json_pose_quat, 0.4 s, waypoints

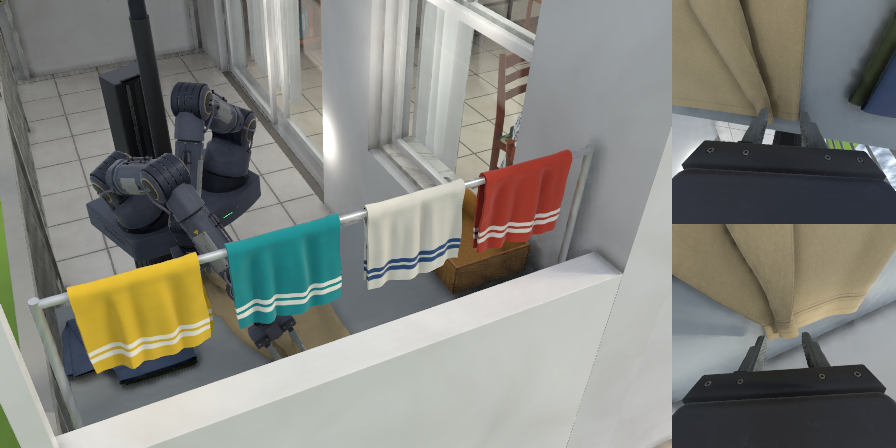R 683 -149 845, 59 14 -80, 32 86 39, 50. L 256 -118 843, -15 17 -97, -34 -93 -10, 45. Base. Camera 1578 -907 2143, -56 57 -60, 72 70 0
{"right": {"position": [0.683, -0.149, 0.845], "rotation": [0.285, 0.217, 0.922, 0.145], "gripper": 0.050}, "left": {"position": [0.256, -0.118, 0.843], "rotation": [0.069, -0.979, 0.167, 0.091], "gripper": 0.045}, "base": [0.000, 0.000, 0.000]}

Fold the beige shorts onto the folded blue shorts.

{"right": {"position": [0.663, -0.167, 0.887], "rotation": [0.269, 0.207, 0.935, 0.105]}, "left": {"position": [0.273, -0.113, 0.888], "rotation": [0.022, -0.982, 0.171, 0.081], "gripper": 0.050}}
